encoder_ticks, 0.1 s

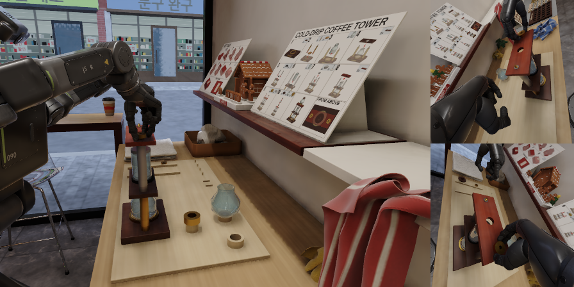R joints 117 34 -86 103 107 -65 7, 437 -12 1091, 0 0 -100, 41 91 0, 29, tips 15 24 125, 23 68 126, 7 69 125, -10 40 66, -21 39 59. L joints 145 77 -106 126 108 -74 17, 363 253 1093, 0 0 -100, -82 57 0, 11, tips 17 -28 107, 17 -65 108, 7 -43 74, -10 -40 66, -22 -39 59. Torso joints 236. Base. Camera 642 -770 1281, 0 96 -27, 100 1 2
3383,2435,1074,3224,3270,1310,2128,29,15,24,125,23,68,126,7,69,125,-10,40,66,-21,39,59,3703,2925,841,3486,3277,1204,2246,11,17,-28,107,17,-65,108,7,-43,74,-10,-40,66,-22,-39,59,236,0,0,2048

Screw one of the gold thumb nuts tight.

3383,2434,1073,3223,3269,1310,2131,24,15,24,125,23,62,126,7,64,125,-10,40,66,-21,39,59,3702,2925,840,3485,3277,1204,2246,11,17,-28,106,17,-65,108,7,-43,74,-10,-40,66,-21,-39,59,236,0,0,2048
